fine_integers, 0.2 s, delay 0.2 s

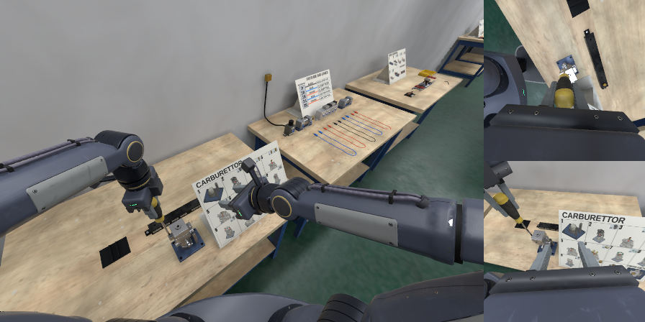R 376 9 324, 51 57 -64, 75 -67 0, 54. L 359 227 307, 0 1 -100, 100 6 0, 29. Base. Camera 54 -5 772, 72 -5 -69, -6 -100 0
37589,895,32418,-23474,-10511,-10930,5428,35865,22678,30735,-21499,-22806,-27,2878,0,0,0

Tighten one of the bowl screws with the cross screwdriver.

37593,894,32413,-23473,-10510,-10931,5428,36009,22675,30310,-21516,-22789,-17,0,0,0,4
